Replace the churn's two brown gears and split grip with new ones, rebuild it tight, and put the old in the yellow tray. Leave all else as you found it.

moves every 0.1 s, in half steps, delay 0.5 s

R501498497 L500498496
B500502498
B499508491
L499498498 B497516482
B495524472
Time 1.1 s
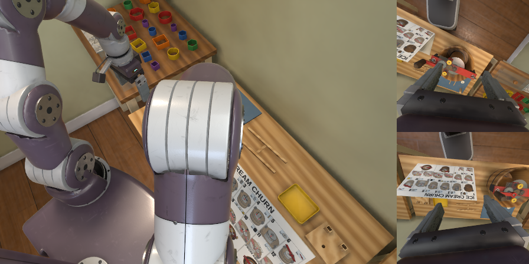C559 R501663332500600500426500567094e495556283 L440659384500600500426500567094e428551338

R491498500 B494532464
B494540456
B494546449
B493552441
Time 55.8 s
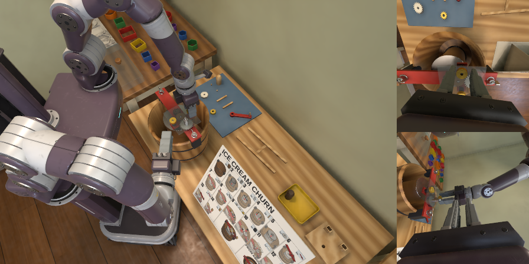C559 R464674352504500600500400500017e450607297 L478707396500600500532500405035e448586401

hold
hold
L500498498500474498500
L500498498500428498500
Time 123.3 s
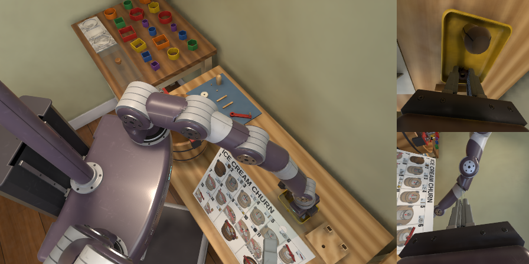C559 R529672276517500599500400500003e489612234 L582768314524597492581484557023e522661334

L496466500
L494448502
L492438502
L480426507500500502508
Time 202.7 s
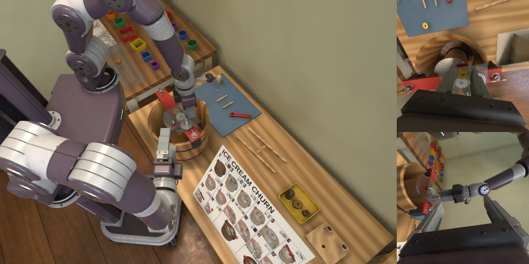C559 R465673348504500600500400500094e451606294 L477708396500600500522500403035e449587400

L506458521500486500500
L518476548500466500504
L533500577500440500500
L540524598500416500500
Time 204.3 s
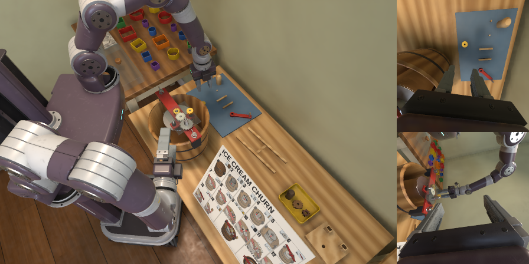C559 R465673349504500600500400500094e451606294 L490729441500600499586501551039e463608431

L489552506500458498500
L491532503502482500500
hold
hold
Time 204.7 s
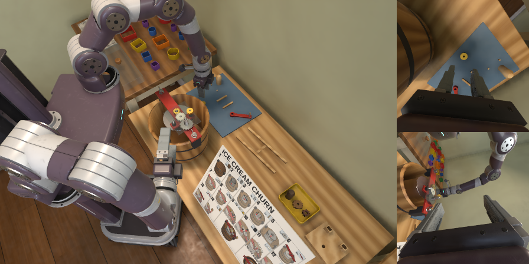C559 R465673349504500600500400500094e451606294 L488748448499600500524500597039e467625438

hold
L496514497
L497530495
L497540495
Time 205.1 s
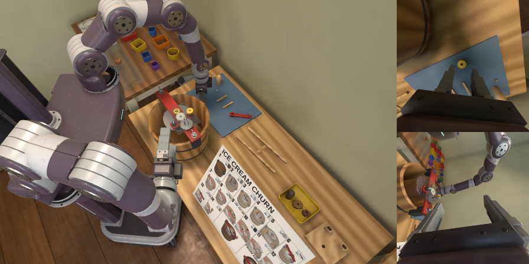C559 R465673349504500600500400500094e451606294 L487756449499600500504500600039e468632440

L496540497
L496534497
L496522499500500498500
L496510499
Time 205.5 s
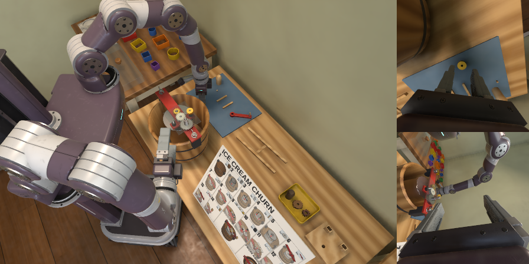C559 R465673349504500600500400500094e451606294 L487759449499600500504500600039e468635440

hold
hold
L498498498500500500461
hold
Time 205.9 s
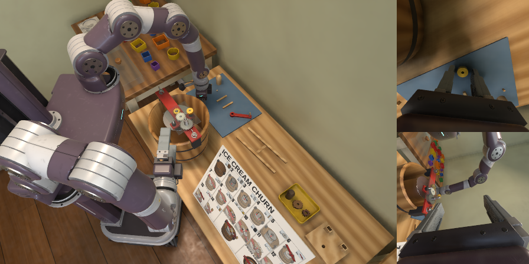C559 R465673349504500600500400500094e451606294 L486767449500600500504500600039e469642440

hold
hold
L500496500
L500488500
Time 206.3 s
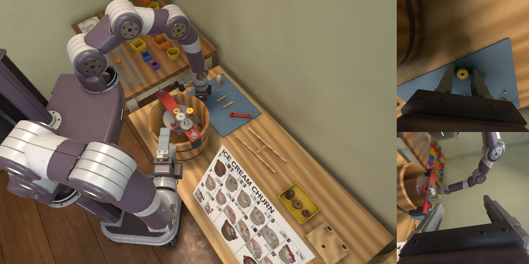C559 R465673349504500600500400500094e451606294 L486767448500600500504500600025e469643440

L498476500
L496470499
L496470499
L498480500
hold
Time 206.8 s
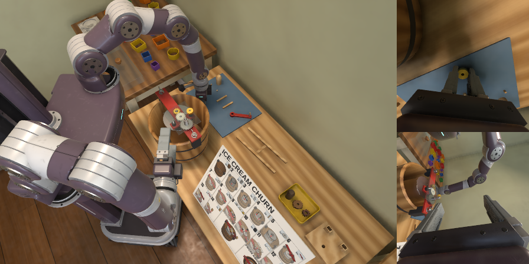C559 R465673349504500600500400500094e451606294 L486766448500600500504500600024e469642440

hold
hold
L498474500500498500500
L497444495500492500500
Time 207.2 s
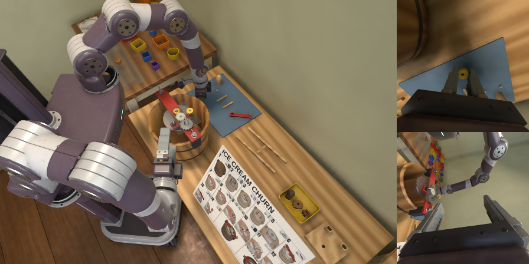C559 R465673349503500600500400500094e451606294 L486761448500600500504500600024e468637440

L490414486500468500500
L486394477500440500500
L479384470498414500500
L474382461498396500500
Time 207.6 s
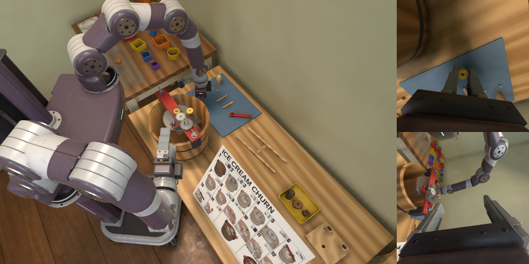C559 R466673349504500600500400500094e451606294 L486759449500600500503500600024e468635440

L472380452498386502500
L469384442498386502500
L463390431498384502500
L457398420498384502500
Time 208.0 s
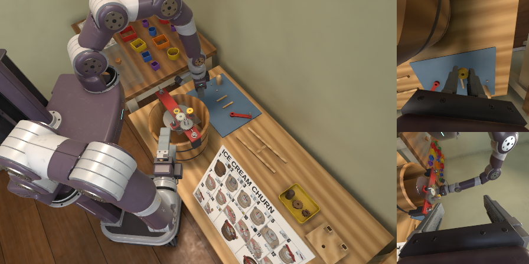C559 R465673349503500600500400500094e451606294 L484738444501600501464500593024e463615435

L455410407498388502500
L455424395498392502500
L458446381496398501500
L459468373496408501500
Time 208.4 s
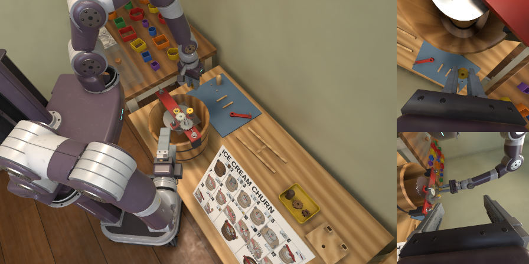C559 R465673349503500600500400500094e451606294 L477714433501600501406501534024e451592424

L464484380496436501500
L471494400496466499500
L478498427496488501500
L486500451498502502500
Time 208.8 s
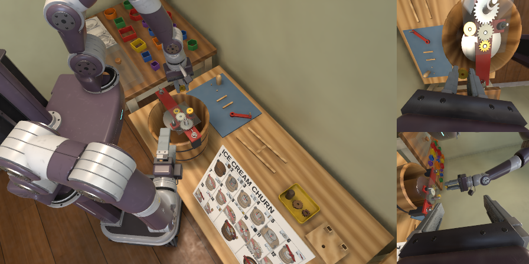C559 R465673349503500600500400500094e451606294 L468698410501600501410501455024e436578409

L494500475498506500500
hold
hold
hold
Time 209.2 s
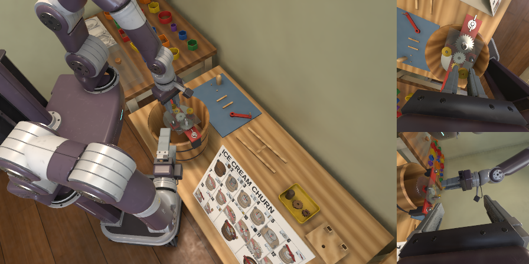C559 R465673348503500600500400500094e451606294 L462696389500600501429501430024e431576399

hold
hold
R498496502e491500503 L498496502
Re489500504
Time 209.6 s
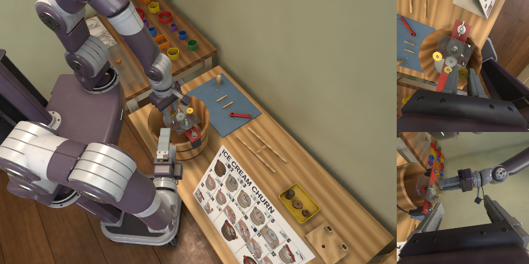C559 R465673348504500600500400500094e451606294 L462696386500600500427500432024e431577397

Re485502505 Le480512509
Re485504505 L498498500e476516510
R498500500e485506505 Le476518510
Re487506504 Le483516507
L498500500
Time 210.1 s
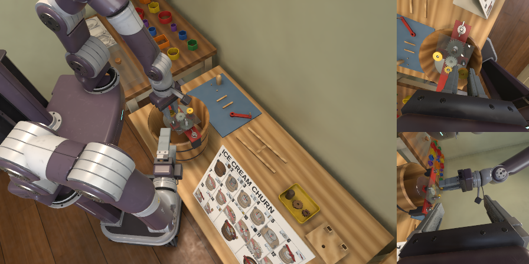C559 R465673349504500600500400500094e450606295 L462696386500600500427500432024e430577398

hold
hold
L498500502
hold
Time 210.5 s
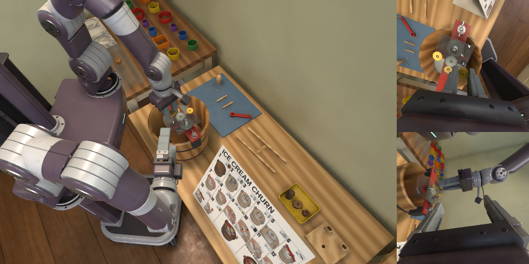C559 R465673348504500600500400500094e446607296 L462696386501600500427500432024e425581400

hold
L496522501500500502500
L496542499
L498542500
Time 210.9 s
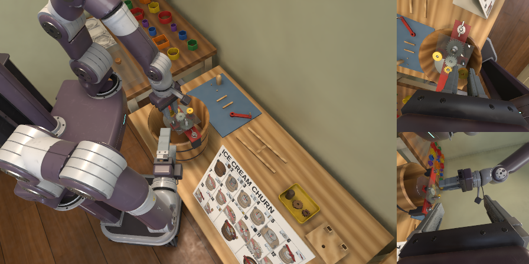C559 R466673348504500600500400500094e446607296 L462696386500600500427500432024e425581400

L498530500
L496524499
L496520499
L496512501
hold
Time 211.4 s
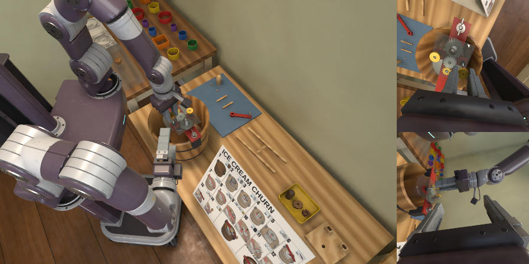C559 R465673348504500600500400500094e446607296 L462702386499600500427499432024e431584397

hold
hold
L496506501500546502500
L496506501500592502500
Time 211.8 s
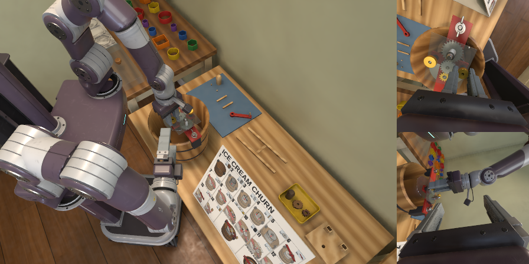C559 R466673349504500600500400500094e446607296 L462706386500600500427500432024e434586396

L496504499498610500500e498506502
L496504501498612500500
L496504501500614502500
L496504501500612502500
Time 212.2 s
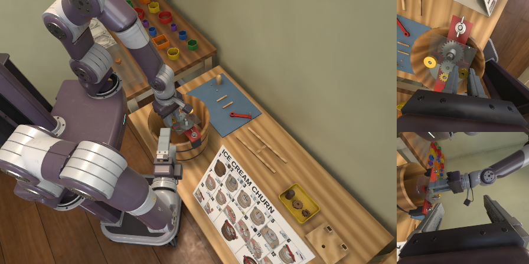C559 R465673348504500600500400500094e446607296 L462706386500600500418500442023e434586396

L496502501500612500500
L498502502500612500500
L498502502500612502500
L498502502500612500500
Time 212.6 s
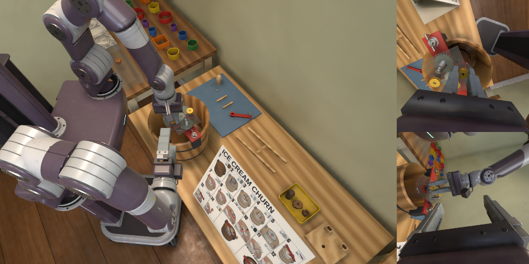C559 R465673348504500600500400500094e446607296 L462706385500600500402500521023e433587397

L498502500500612500500
L498502500500612500500
L498500500498614500500
L498500500500614500500
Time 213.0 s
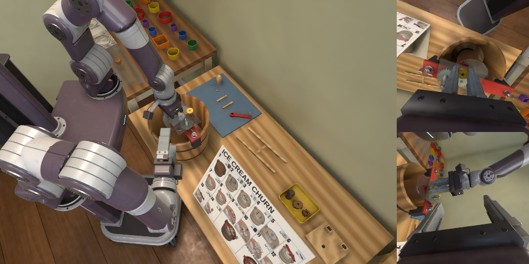C559 R465673348504500600500400500094e446607296 L461707385500600500449500586023e433587397

L498500500500614500500
L498500500500610500500
L498500500500612500500
L498500500500614500500
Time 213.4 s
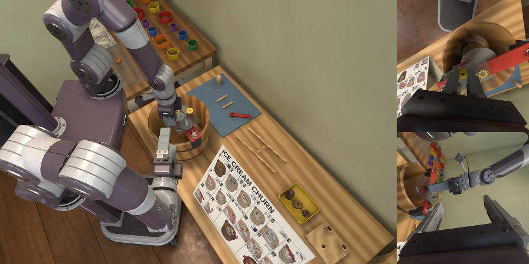C559 R465673349504500600500400500094e446607296 L461707386500600500530500595023e433587397

L498500500500612500500
L498500500498612502500
L498500500498610502500
L498500500500612500500
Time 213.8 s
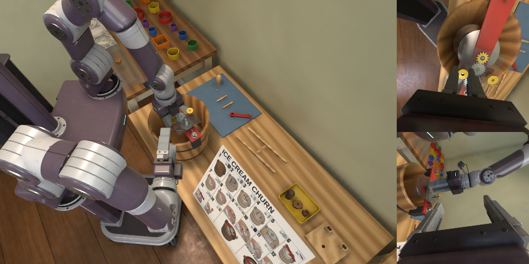C559 R465673349504500600500400500094e446607296 L461707386500600500591500541023e433587397

L498500500500612500500
L496500499500612500500
L496500499498612500500
L496500499498606500500
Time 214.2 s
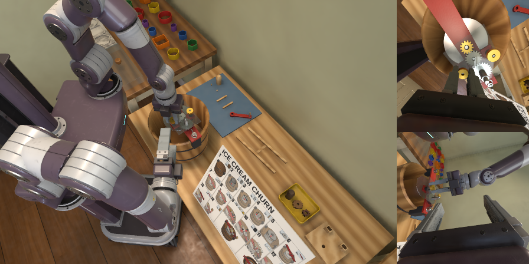C559 R466673349504500600500400500094e446607296 L462707386499600500592500460023e433587397

L496498499500564500500
L496498499500524500500
hold
hold
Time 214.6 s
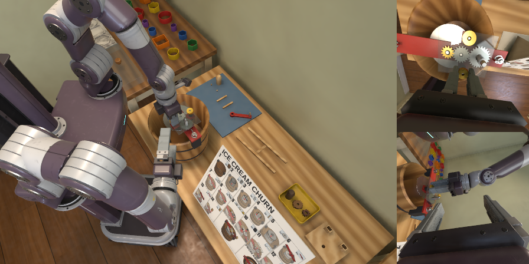C559 R466673349504500600500400500094e446607296 L462707386499600500532500405023e433587397

L496498499500500500514
L496498499498500500512
hold
L498500502500500500500
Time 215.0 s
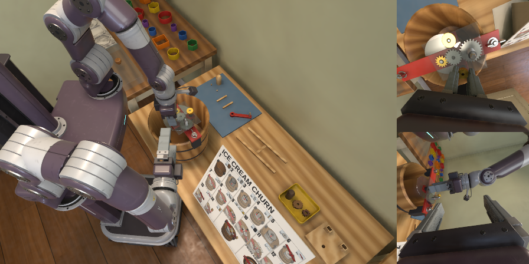C559 R466673349504500600500400500094e446607296 L462707386500600500503500400023e433587396

L498500502500492500500
L498498500500454500500
L498498500500412500500
L498498502500392500500
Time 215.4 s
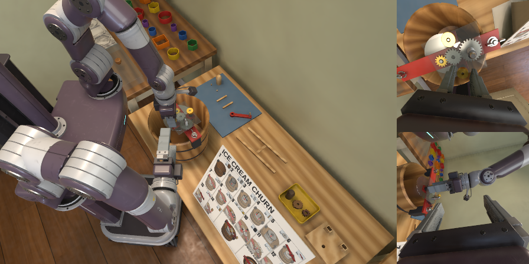C559 R465673348504500600500400500094e446607296 L461707386500600500503500400035e433586397

L498498502502388500500
L500498502502390500500
L498500502500388500500
L498500500500388500500e495502503
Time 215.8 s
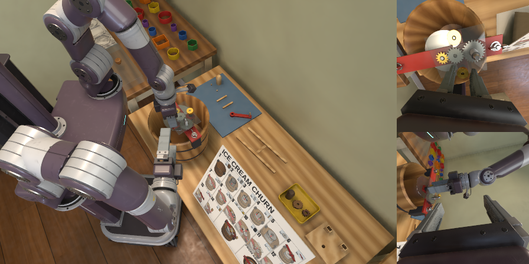C559 R466673348504500600500400500094e446607296 L461707386499600500536500407035e433587397

L498498500500390500500
L498498500502388500500
L496498501502388500500
L498500502500390500500
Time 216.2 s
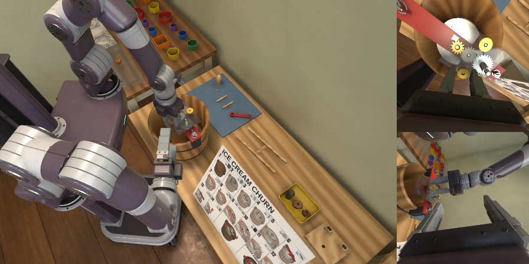C559 R466673348504500600500400500094e446607296 L461707386500600500593500464035e433586397

L498500502500390500500
L498498500500390500500
L498498500500390500500
L498498502500390500500
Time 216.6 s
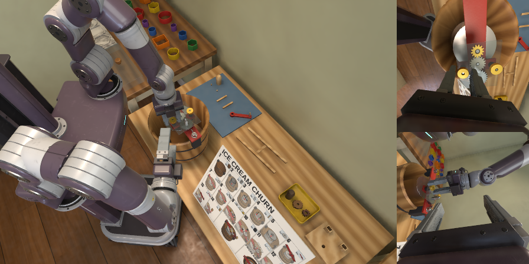C559 R465673348504500600500400500094e446607296 L461707386500600500589500546035e433587397

L498500502500388500500
L498500500500390500500
L498498500500388500500
L498498500500388500500
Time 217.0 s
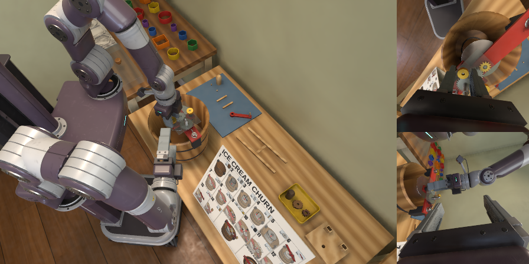C559 R466673348504500600500400500094e446607296 L461707385500600500527500596035e433587397

L498498500500390500500
L498498502500388500500
L498500502500388500500
L498500502502390500500
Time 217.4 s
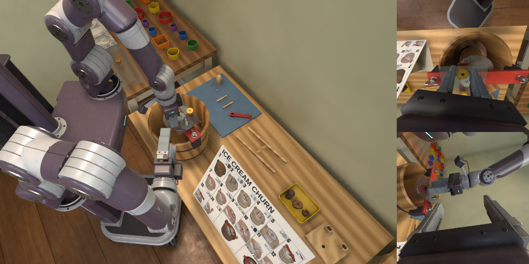C559 R466673348504500600500400500094e446607296 L462707385499600500446500584035e433587397

L498498502502388500500
L498498500500390498500
L498498500500396498500
L498498502500434500500
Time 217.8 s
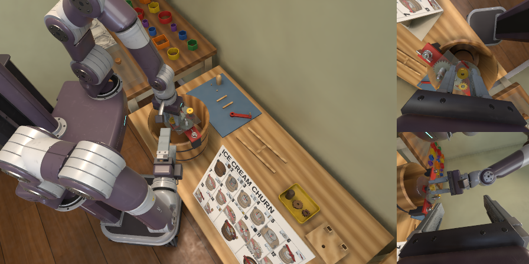C559 R466673348504500600500400500094e446607296 L462707385499600500401499517035e433587397

hold
hold
hold
L498500500500500500465
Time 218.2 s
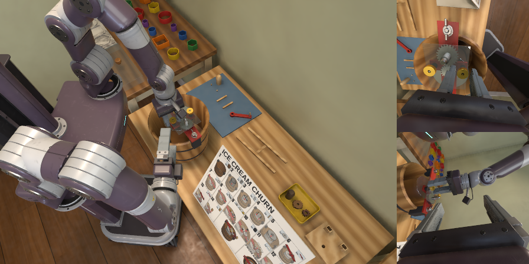C559 R466673348504500600500400500094e446607296 L462707386500600500420500440035e433587397

hold
hold
hold
L496498499500526500500
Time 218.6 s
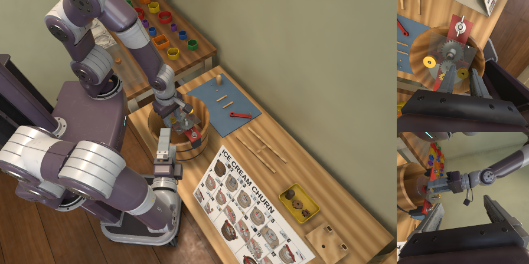C559 R466673348504500600500400500094e446607296 L462707386499600500427499432035e433586397

L496500499500570500500
L496500499500600500500
L496500499498610500500
L498500500498612500500
L498500500500612500500
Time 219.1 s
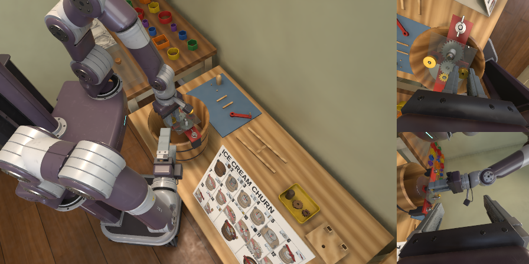C559 R466673348504500600500400500094e446607296 L462707386499600500425499434023e433587397

L498500500500610500500
L498500500498612500500
L498500500498610500500
L498500502498612500500
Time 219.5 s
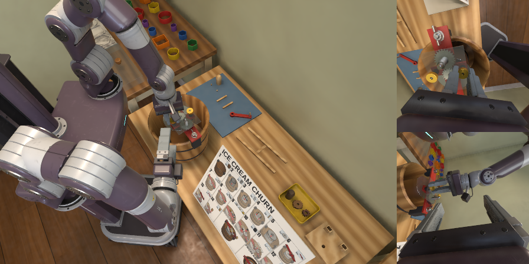C559 R466673349504500600500400500094e446607296 L462707385499600500400499501023e433587397

L498500502498610500500
L498500500500610500500
L498500500500610500500
L498500500498612500500
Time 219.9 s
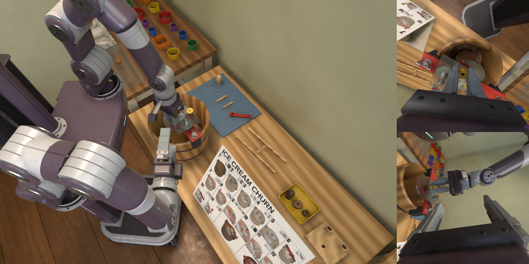C559 R465673349504500600500400500094e446607296 L462707385499600500433499575023e433587396

L498500500498610500500
L498500500500612500500
L498500500500612500500
L498500500498612500500
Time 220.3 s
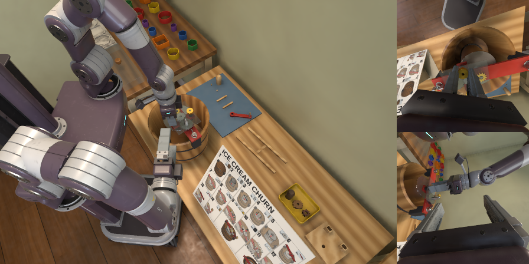C559 R466673349504500600500400500094e446607296 L461707386500600500511500599023e433587397

L496500499500610500500
L496500499500610500500
L496500499500610502500
L496500499500612500500
